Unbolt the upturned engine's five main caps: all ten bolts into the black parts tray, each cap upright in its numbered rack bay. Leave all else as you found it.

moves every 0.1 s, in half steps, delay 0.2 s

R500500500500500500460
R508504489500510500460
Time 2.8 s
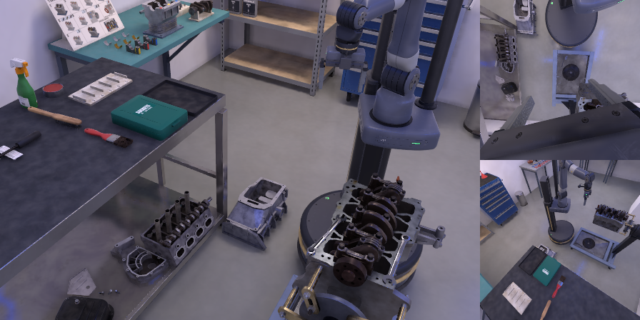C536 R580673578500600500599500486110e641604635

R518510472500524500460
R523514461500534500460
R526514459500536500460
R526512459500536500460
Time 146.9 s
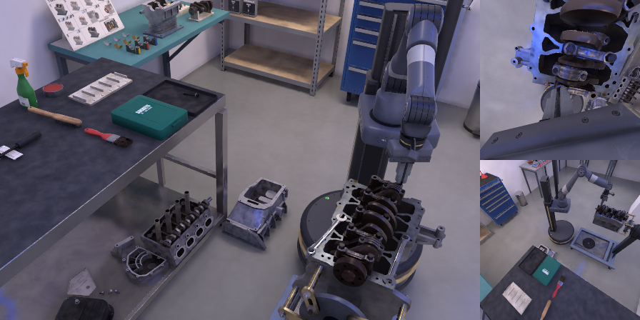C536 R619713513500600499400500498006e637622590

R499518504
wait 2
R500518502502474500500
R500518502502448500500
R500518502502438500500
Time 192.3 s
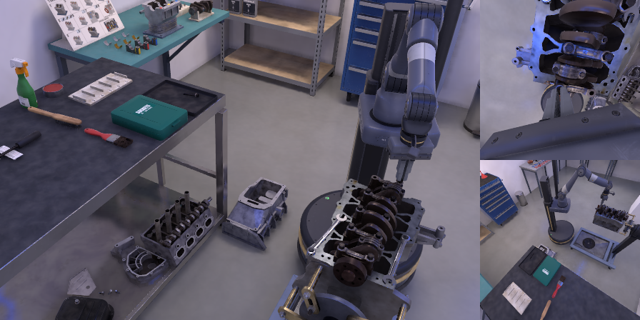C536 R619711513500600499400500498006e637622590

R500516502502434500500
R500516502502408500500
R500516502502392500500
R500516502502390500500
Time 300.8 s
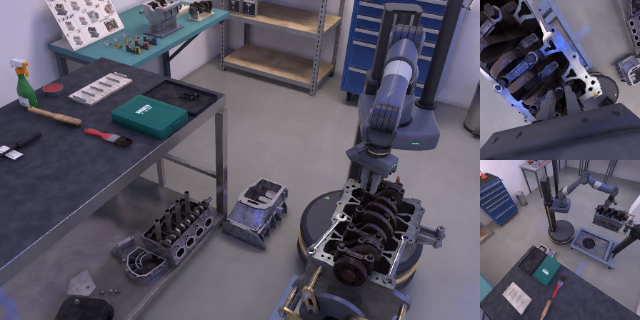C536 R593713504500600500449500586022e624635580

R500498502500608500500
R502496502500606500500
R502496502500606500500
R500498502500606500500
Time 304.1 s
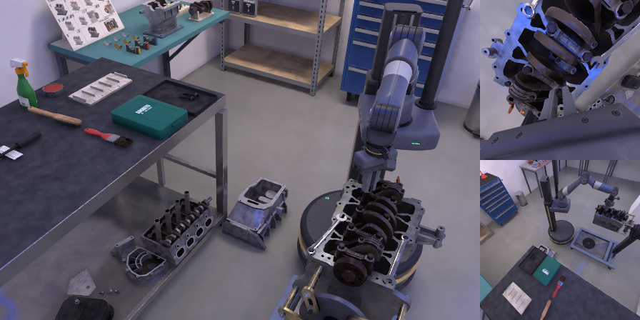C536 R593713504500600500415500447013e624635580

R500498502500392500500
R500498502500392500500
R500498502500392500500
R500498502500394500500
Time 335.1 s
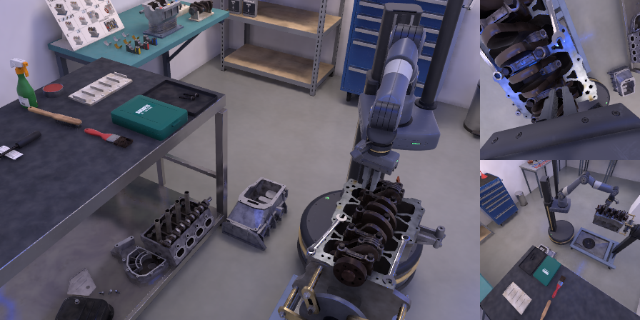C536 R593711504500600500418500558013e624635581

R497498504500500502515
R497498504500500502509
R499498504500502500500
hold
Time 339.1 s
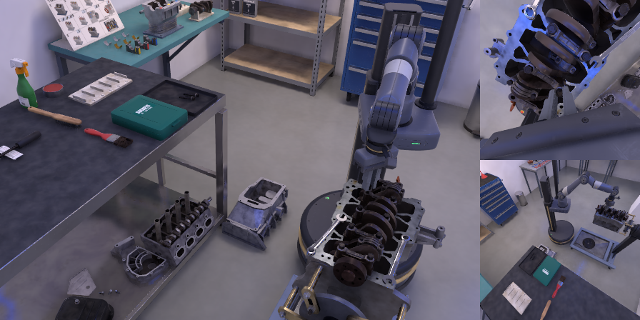C536 R593711504500600500409500458013e624635581

R500498502500456500500
R500498502500410500500
R500498502500392500500
R500498500500394500500
R500498502500394500500
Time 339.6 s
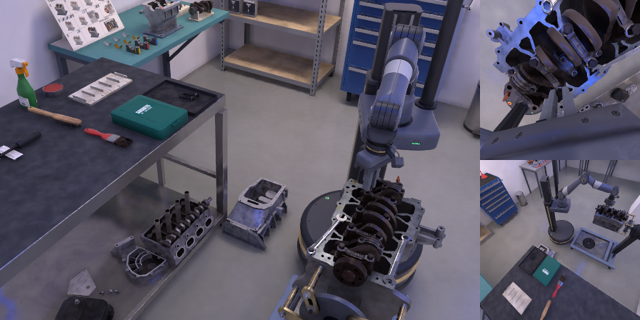C536 R593711504500600500443500418013e624635580

R500498502498392500500
R500498502500392500500
R500498502500392500500
R499498504500394500500
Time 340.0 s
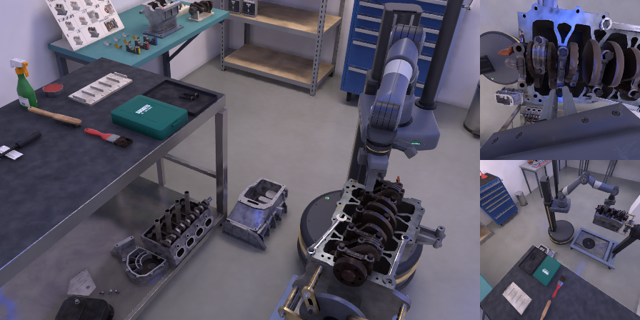C536 R593711504500600500510500400013e624635580

R499498504500394502500
R499498504500394500500
R499498504500392500500
R499498504500392500500
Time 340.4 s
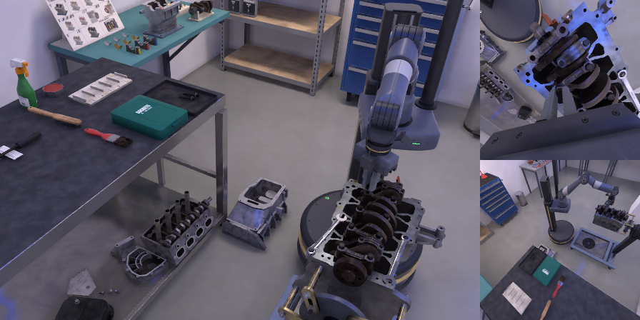C536 R593711503500600500578500438013e624635581

R499498504500394500500
R499498504500392502500
R497498504500392502500
R497498504500394500500
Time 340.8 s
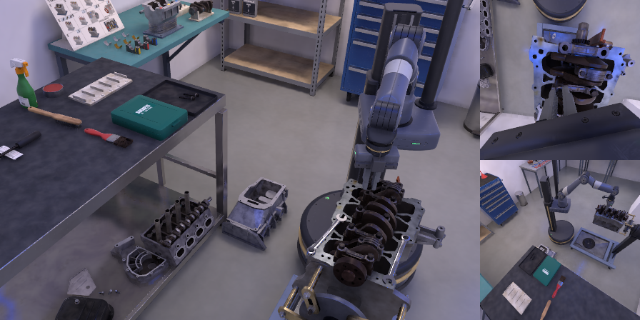C536 R593711503500600500599500513013e625635581

R497498504500392500500
R497498504500394502500
R497498504500394502500
R497498504500392502500
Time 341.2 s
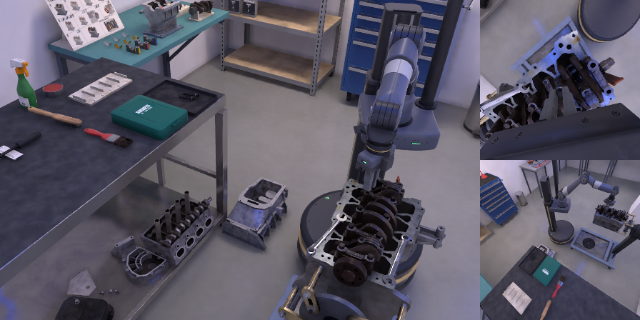C536 R594711504500600500551500586013e624635581

R497498504500394502500
R497498504500392502500
R497498504500392502500
R498498502500392502500
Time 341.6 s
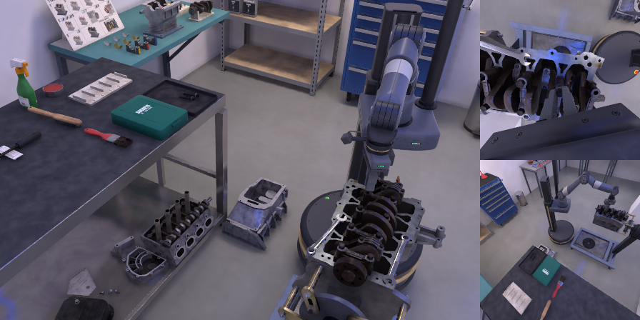C536 R594711504500600500483500599013e624635581

R498498502500400502500
R498498502500436502500
hold
hold
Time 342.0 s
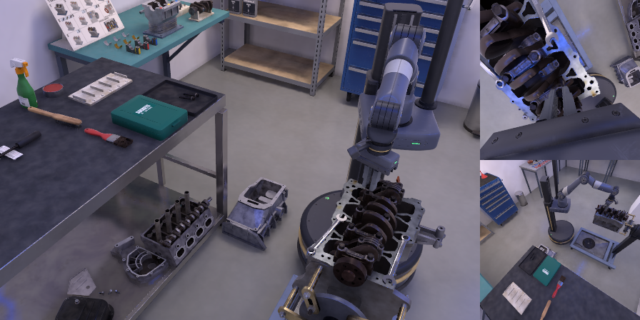C536 R593711504500600500420500561013e624635581

hold
R498498502500500500514
R498498502500500500509
hold
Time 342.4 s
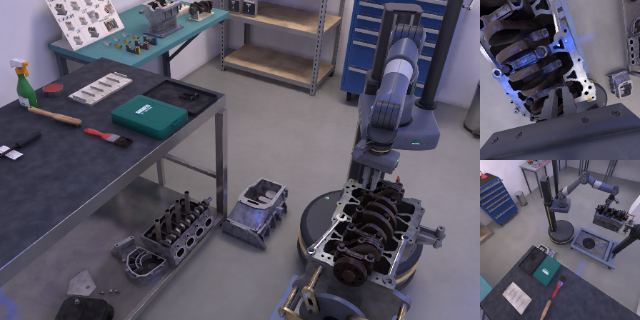C536 R593711504500600500418500557013e624635580

hold
R500498502498524500500
R500498502498568500500
R500498502500598500500
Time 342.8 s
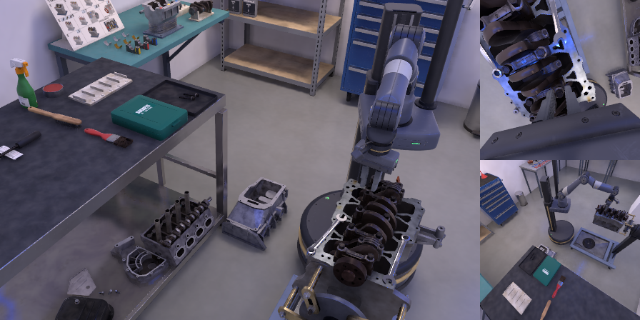C536 R593711504500600500419500559022e624635581

R502498502500606500500
R502498502500608500500
R499498504500608500500
R499500504500606500500
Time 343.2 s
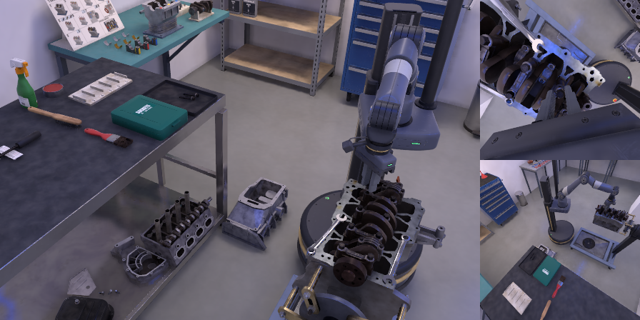C536 R593711504500600499477501597022e624634581

R501498504500608500500
R502498502500608500500
R502498502500608500500
R502498502500608498500
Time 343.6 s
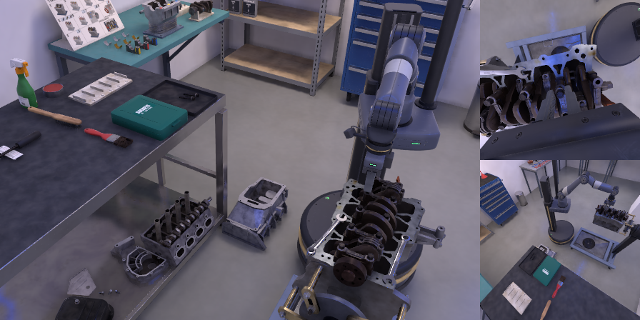C536 R593711504499600500562501578022e625634581

R500498502500606500500
R498500502500606500500
R500500502498608500500
R500498502498606500500
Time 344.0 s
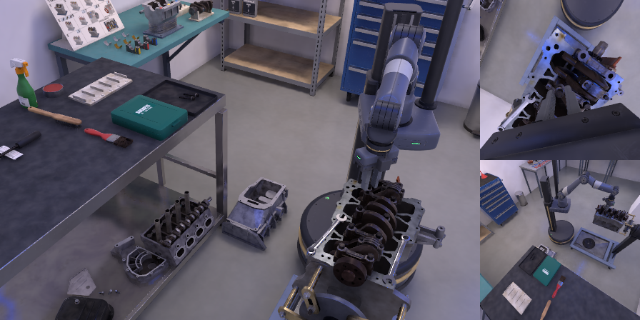C536 R593711504500600500600500509022e625635580

R501496504500608500500
R501498504500608500500
R500498502500608500500
R500498502498606500500
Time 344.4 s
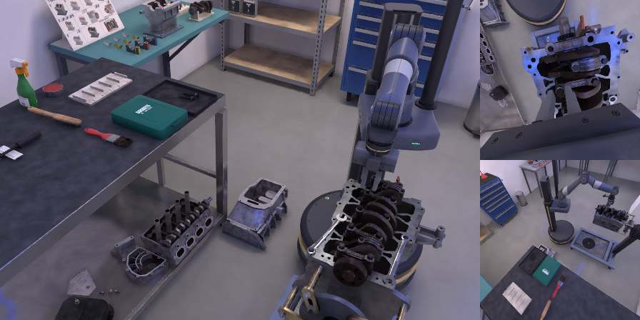C536 R593711504500600500582500442022e625634581

R500500502498608500500
R500498502500608500500
R500498502500608498500
R500498502498608500500
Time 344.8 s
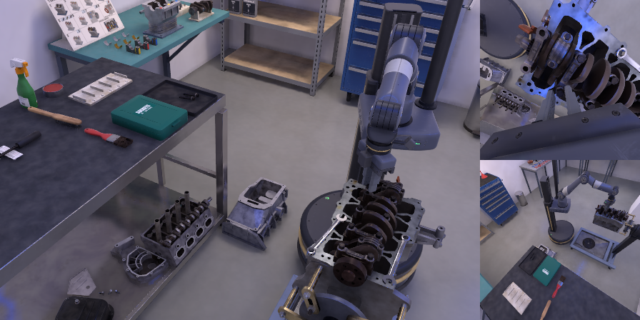C536 R593711504500600500515500401022e625635581

R500498502498610500500
R502498502500608500500
R500498502500608500500
R500498502500584500500
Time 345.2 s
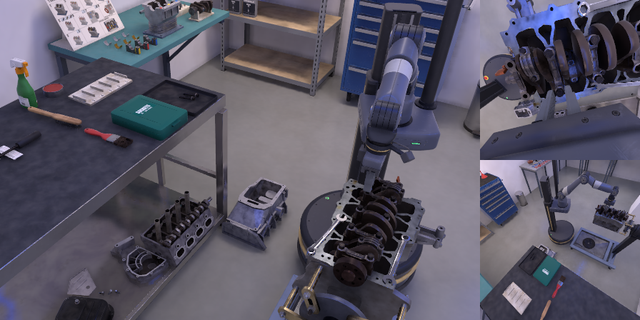C536 R593711504500600500439500421022e624635581

R500498502500540500500
hold
hold
R500498502498500500478
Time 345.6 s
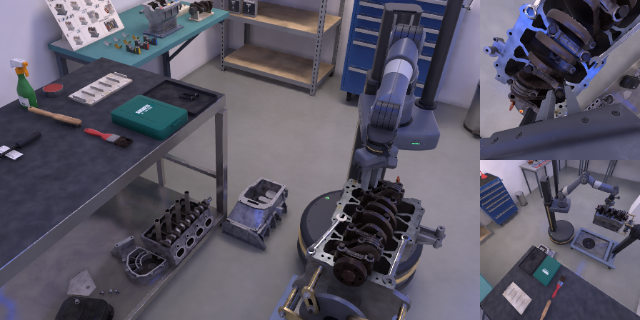C536 R593711504500600500409500458022e624635580

hold
R499498504500500500500
hold
hold
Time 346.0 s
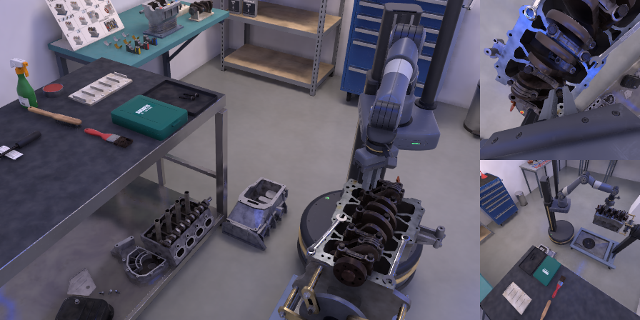C536 R593711504500600500409500458013e624635581

hold
R500498502500456500500
R500498502500410500500
R500498502500394500500
R500496502500392500500
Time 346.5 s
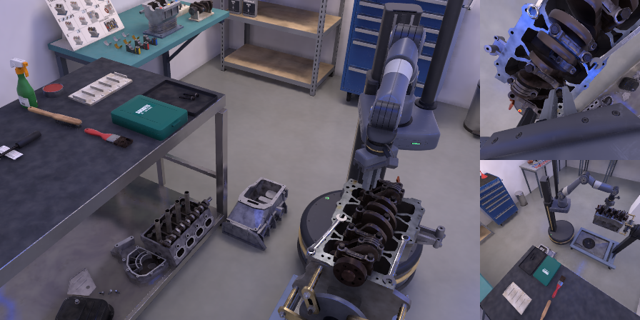C536 R593711504500600500421500439013e624635581

R500498502500392500500
R500498502500394502500
R500498502500392502500
R500498502500392500500
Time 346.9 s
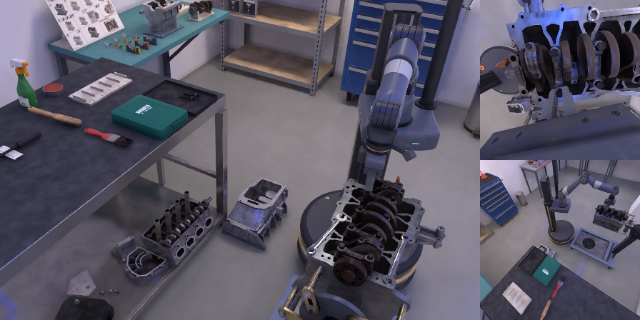C536 R593711504500600500499500400013e624635581

R500498502500392500500
R500498502500392500500
R499498504500392500500
R499498504500394500500
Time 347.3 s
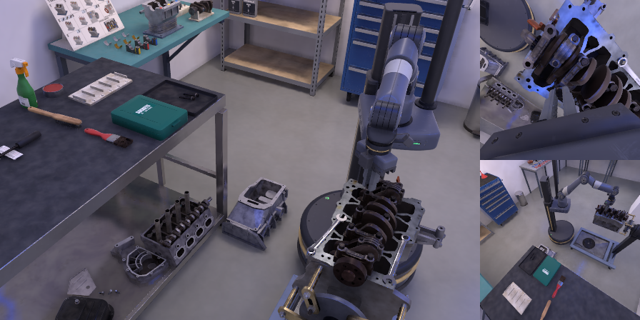C536 R593711504500600500572500430013e624635581

R499498504500392502500
R499498504500392502500
R497498504500392500500
R497498504500392500500
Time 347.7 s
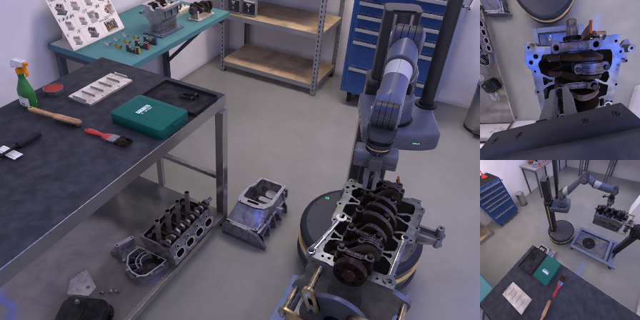C536 R593711504500600499600500493013e625634581

R497498504500394502500
R499498504500392502500
R499498504500392502500
R499498504500390502500
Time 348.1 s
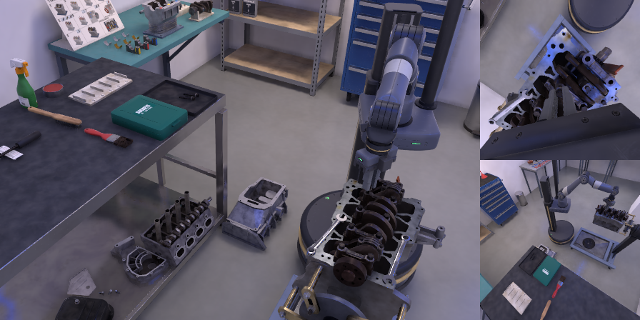C536 R593711504500600499575500567013e624634581

R499498504500392502500
R497498504500392502500
R498498502500392502500
R498498502500392502500
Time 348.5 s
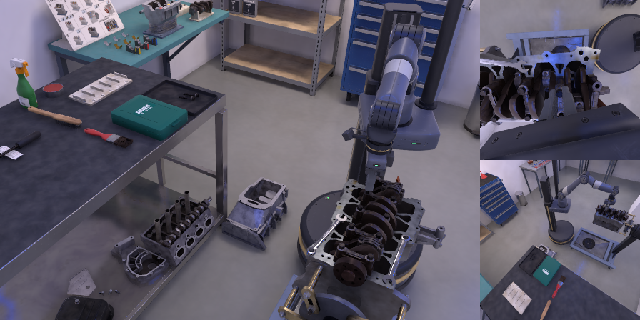C536 R593711504500600500493501600013e624634581

R498498502500394502500
R498498502500400502500
R498498502500438502500
R498498502500476502500
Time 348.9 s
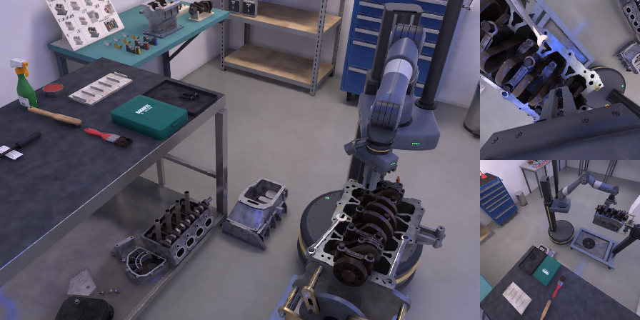C536 R593711504500600500431500572013e624635581

hold
hold
R498498502500502500514
R498498502500502500509
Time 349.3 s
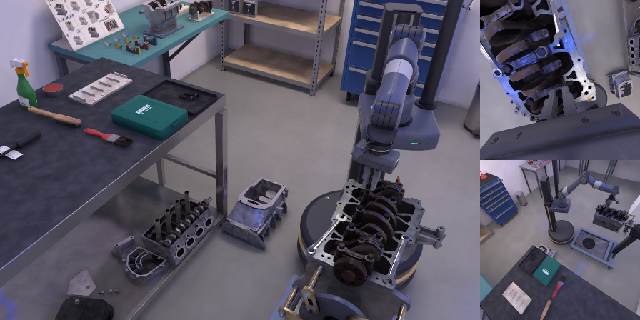C536 R593711504500600500418500557013e624635581

hold
hold
hold
hold
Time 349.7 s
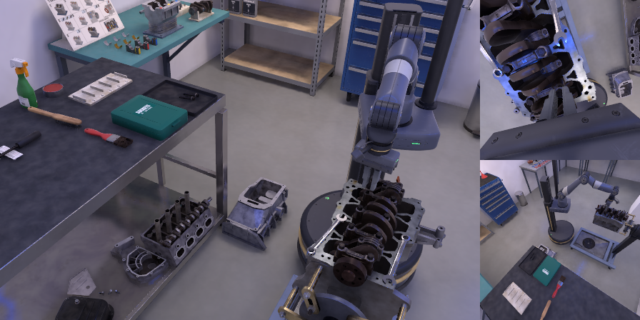C536 R593711504500600500418500558018e624635580

R502498502500508502500
R502498502500544500500
R502498502498584500500
R499500504498604500500
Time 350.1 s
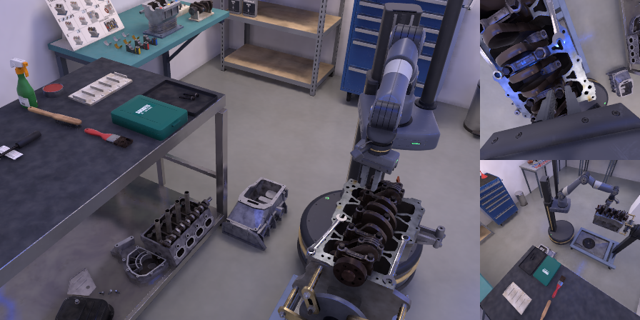C536 R593711504500600500427500568022e624635580

R500498502500606500500
R500498502500608500500
R502498502500608500500
R502498502500606500500
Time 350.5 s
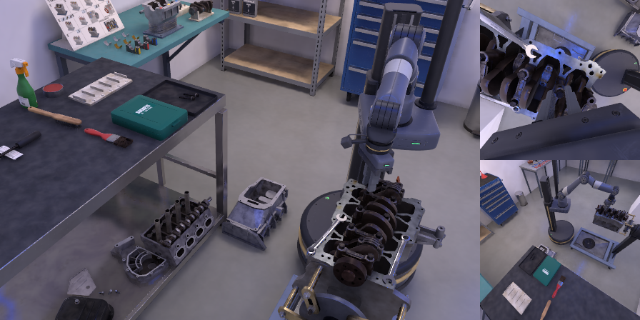C536 R593711504500600500507500600022e624635581

R500498502500606500500
R500500502500608500500
R500498502500608500500
R500498502498606500500
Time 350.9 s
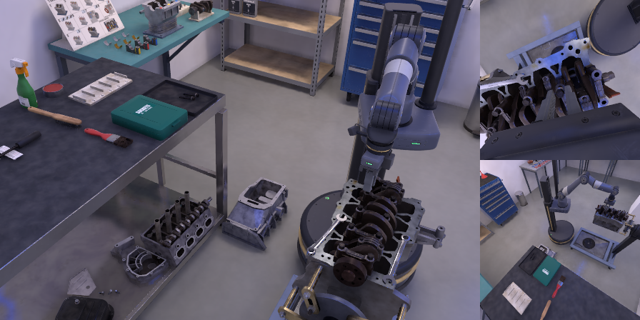C536 R593711504500600500570500571022e625635581

R499498504498608500500
R499498504500608498500
R500498502500608498500
R500498502500608500500
